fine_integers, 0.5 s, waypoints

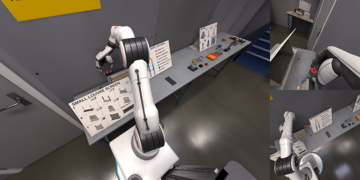R 641 -36 242, -20 7 -98, 35 94 0, 19, tips 21 44 176, 34 84 178, 9 86 177, -14 61 79, -31 60 72. Base. Head -34 52. Camera 5 114 778, 51 -34 -79, -56 -83 0
64078,-3644,24245,-5258,-28806,-554,1876,2127,4448,17624,3397,8350,17803,904,8557,17709,-1429,6121,7926,-3122,5961,7196,0,0,0,-5922,9068

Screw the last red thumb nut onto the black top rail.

63971,-3636,23966,-5251,-28840,-545,433,2266,5779,17229,3274,7738,17613,818,7953,17445,-1449,6161,7891,-3067,5956,7199,0,-31,0,-5920,9067
